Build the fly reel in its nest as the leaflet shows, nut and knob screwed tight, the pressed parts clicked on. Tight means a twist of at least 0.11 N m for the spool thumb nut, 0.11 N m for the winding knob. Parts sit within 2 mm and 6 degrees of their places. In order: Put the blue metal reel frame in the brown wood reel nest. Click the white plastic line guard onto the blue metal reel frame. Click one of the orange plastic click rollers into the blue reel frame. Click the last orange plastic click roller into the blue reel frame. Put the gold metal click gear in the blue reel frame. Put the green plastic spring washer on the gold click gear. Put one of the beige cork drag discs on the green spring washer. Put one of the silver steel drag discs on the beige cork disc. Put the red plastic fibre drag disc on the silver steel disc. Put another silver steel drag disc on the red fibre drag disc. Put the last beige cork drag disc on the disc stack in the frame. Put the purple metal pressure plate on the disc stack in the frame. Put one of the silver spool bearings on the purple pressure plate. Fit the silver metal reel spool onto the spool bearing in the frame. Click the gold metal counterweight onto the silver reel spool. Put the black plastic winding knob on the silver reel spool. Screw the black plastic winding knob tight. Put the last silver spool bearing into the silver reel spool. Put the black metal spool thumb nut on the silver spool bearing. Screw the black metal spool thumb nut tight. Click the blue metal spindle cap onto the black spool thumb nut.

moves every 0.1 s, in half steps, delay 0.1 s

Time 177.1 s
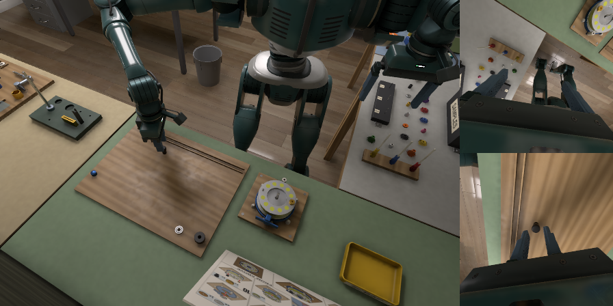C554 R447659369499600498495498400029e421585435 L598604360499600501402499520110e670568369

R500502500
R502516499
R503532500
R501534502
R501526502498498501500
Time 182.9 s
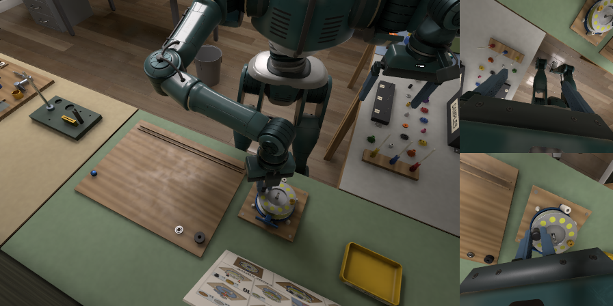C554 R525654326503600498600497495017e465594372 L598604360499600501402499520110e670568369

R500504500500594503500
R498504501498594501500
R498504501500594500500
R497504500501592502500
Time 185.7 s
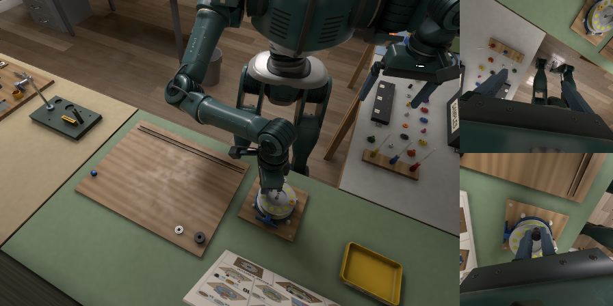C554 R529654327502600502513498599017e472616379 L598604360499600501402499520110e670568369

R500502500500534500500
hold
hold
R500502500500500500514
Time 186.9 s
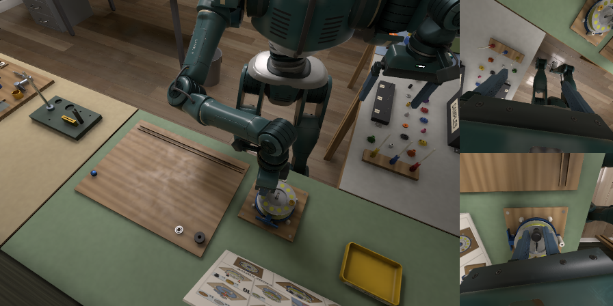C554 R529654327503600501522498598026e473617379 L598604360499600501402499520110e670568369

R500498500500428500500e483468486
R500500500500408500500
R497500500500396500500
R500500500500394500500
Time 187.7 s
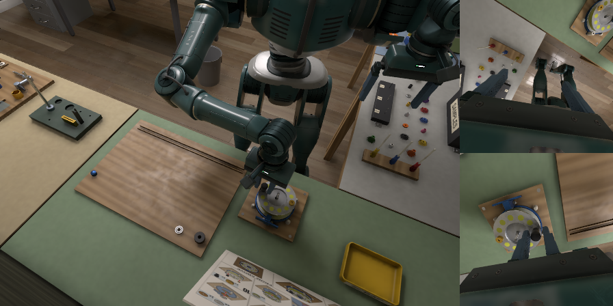C554 R528654332499600502406498533026e467605375 L598604360499600501402499520110e670569369

R500500500500392500500
R500500500500394500500
R500500500500394500500
R499500498500394500500
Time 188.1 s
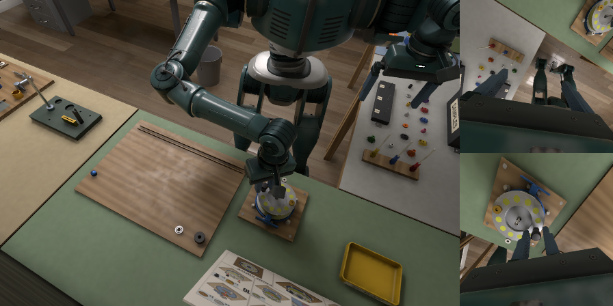C554 R526654332497600501410498455026e466601374 L598604360499600501402499520110e670569369

R499500498500392500500
R498500501500392500500
R501500502502392499500
R500500500500394500500
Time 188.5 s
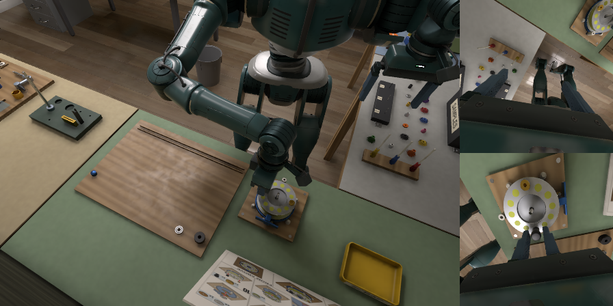C554 R523654331497600499471498404026e465597373 L598604360499600501402499520110e670569369

R500500500500394500500
R500498500500394500500
R500500500500394500500
R500500500500394500500
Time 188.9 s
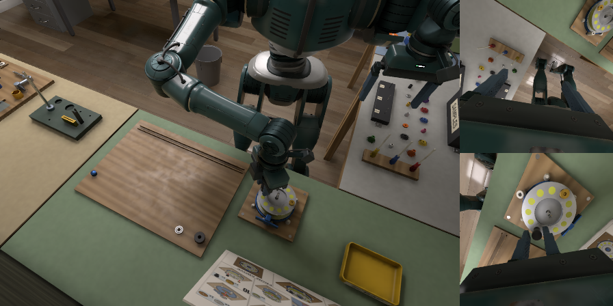C554 R523654328499600497548498412026e465594372 L598604360499600501402499520110e670569369

R500500500500394500500
R500500500500394500500
R500500500500392500500
R500500500500392500500
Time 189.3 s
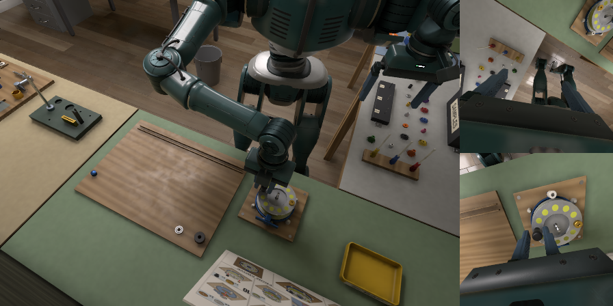C554 R524654326502600497596498473026e464592372 L598604360499600501402499520110e670569369

R500500500500406500500
R500500500501424502500
R502498499501452502500
R502500499500480500500
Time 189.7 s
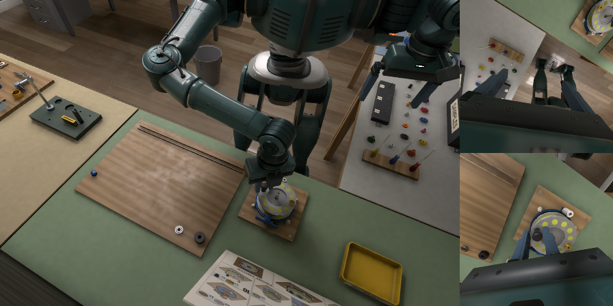C554 R526654325502600499595498530026e465590371 L598604360499600501402499520110e670569369

hold
R498500501
R498500501500502500482
R500500500
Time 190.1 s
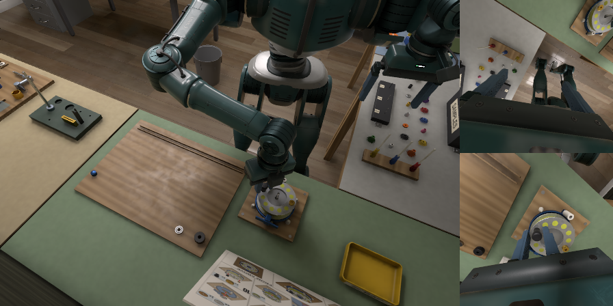C554 R526654325503600499595498531026e464590371 L598604360499600501402499520110e670569369

hold
hold
hold
R500500500500518500500
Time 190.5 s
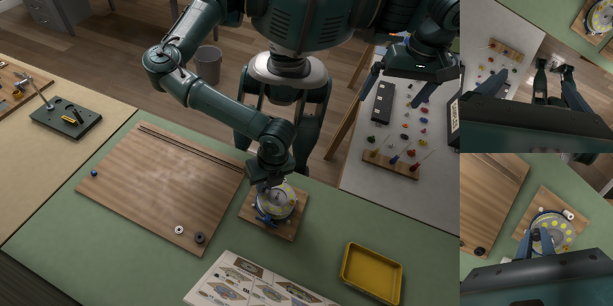C554 R526654325503600499595498531017e465590371 L598604360499600501402499520110e670569369

R500500500500546500500
R500500500500572500500
R500500500500594500500
R500500500500604500500
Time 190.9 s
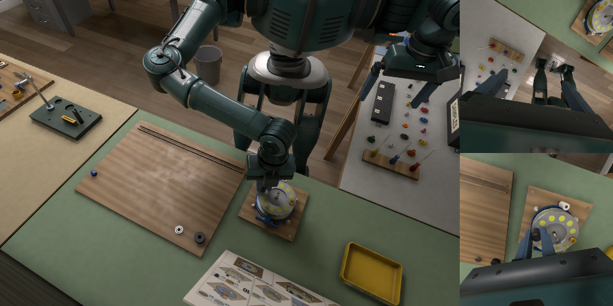C554 R524654326502600498598498481017e465591371 L598604360499600501402499520110e670569369

R500500500500608500500
R500500500500606500500e501518504
R499500498500606500500
R497500500500606500500
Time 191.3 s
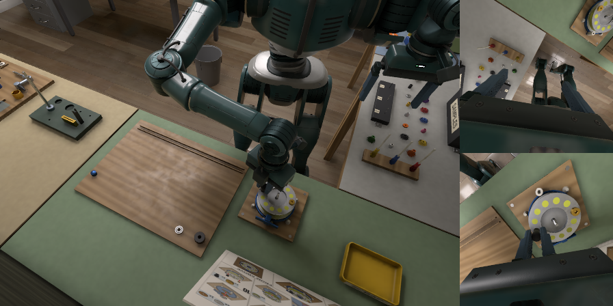C554 R523654328500600497554498416017e465595372 L598604360499600501402499520110e670568369

R498500501500606500500
R498500501500608500500
R497500500498606501500
R497500500500606503500
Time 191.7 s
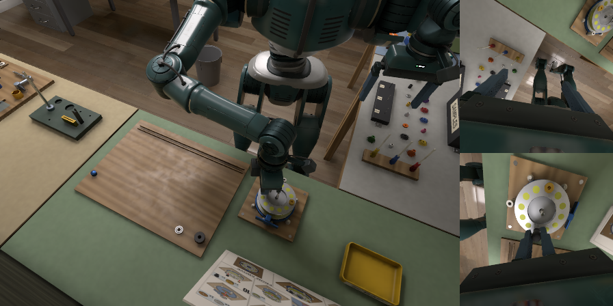C554 R523654331498600498477498403017e465597373 L598604360499600501402499520110e670568369

R498500501501606502500
R497500503500608500500
R497500500500606500500
R497500500501608502500
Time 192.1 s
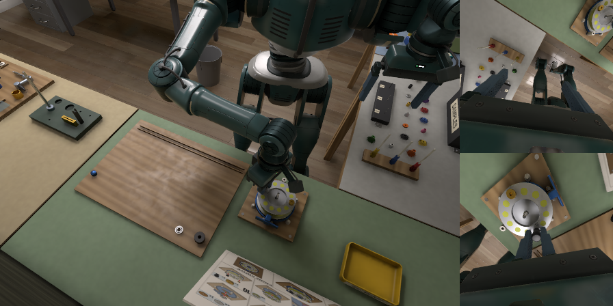C554 R526654332498600500414498449017e466600374 L598604360499600501402499520110e670568369

R497500500501608502500
R498500501500606500500e507526508
R498502501500608500500
R498500501501606502500
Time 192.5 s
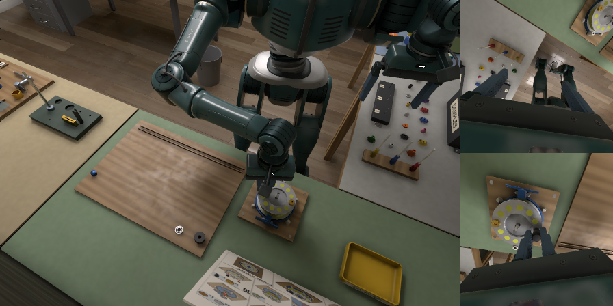C554 R528654332499600502404499527017e467605375 L598604360499600501402499520110e670568369

R498500501501606502500
R498502501501608502500
R498502501501606502500
R500502500501606502500
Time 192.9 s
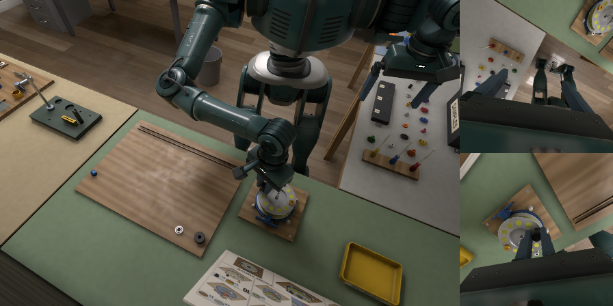C554 R530654330501600503452498588017e469609376 L598604360499600501402499520110e670568369

R499502498500606500500
R500502500500594500500
R500502500500576500500
R502502499500548500500
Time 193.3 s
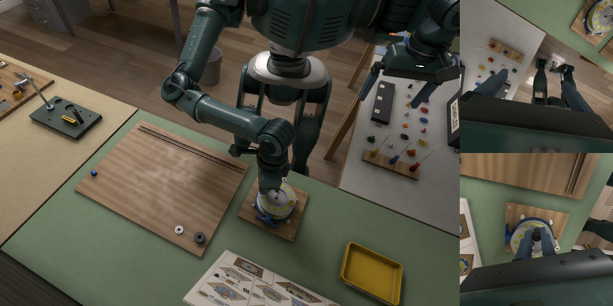C554 R529654327503600502519498598017e471613378 L598604360499600501402499520110e670568369

R502500499
hold
hold
R500500500500500500515
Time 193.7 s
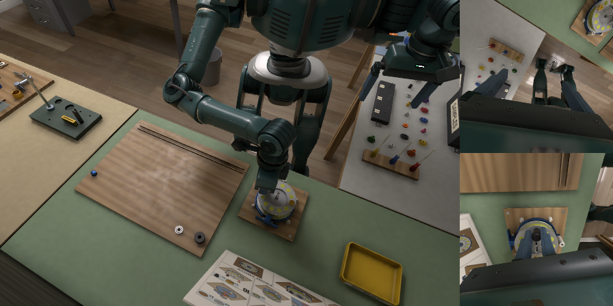C554 R529654327503600501527498596017e471614378 L598604360499600501402499520110e670568369

R500500500500500500509
hold
hold
R500500500500492500500
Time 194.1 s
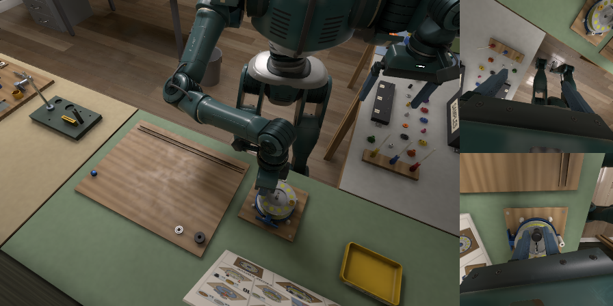C554 R529654327503600501528498596026e471614378 L598604360499600501402499520110e670568369

R500500500500468500500
R500500500500440500500
R500500500500414500500
R500500500500398500500
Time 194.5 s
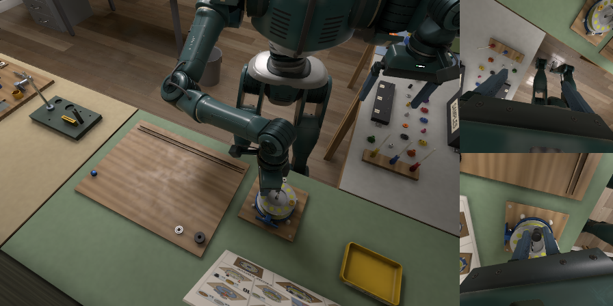C554 R530654328502600502486498599026e470611377 L598604360499600501402499520110e670568369

R500500500500392500500
R500500500500390500500
R500500500500392500500
R500500500500392500500
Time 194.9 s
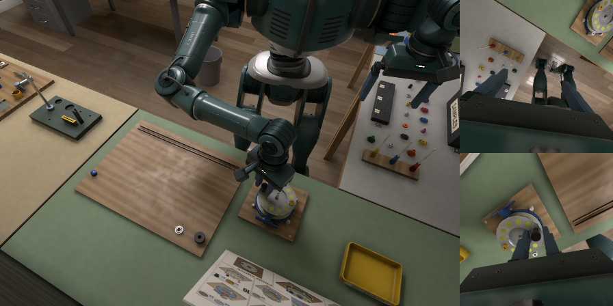C554 R529654331499600503419498558026e468606375 L598604360499600501402499520110e670568369

R500500500500392500500
R500500500500394500500
R500500500500392500500
R499498498500390500500
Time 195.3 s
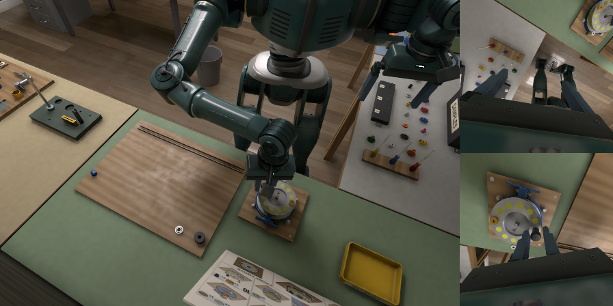C554 R527654332497600501402497480026e466602374 L598604360499600501402499520110e670568369

R500500500500392500500
R500500500500392500500
R500500500502390499500
R500500500502392499500
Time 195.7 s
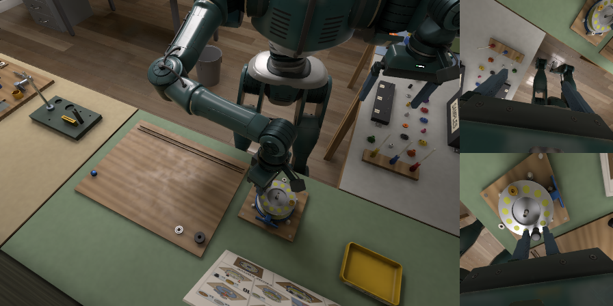C554 R524654332497600499447498415026e465598373 L598604360499600501402499520110e670568369

R500500500500392500500
R500500500500392500500
R500500500500390500500
R500500500500390500500
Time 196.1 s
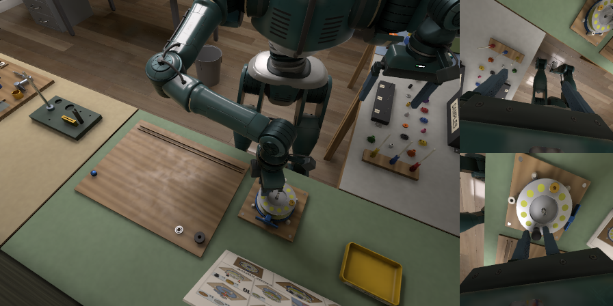C554 R523654329499600497526498404026e465595372 L598604360499600501402499520110e670568369

R500500500500392500500
R500500500500392500500
R500500500500390500500
R500500500500390500500
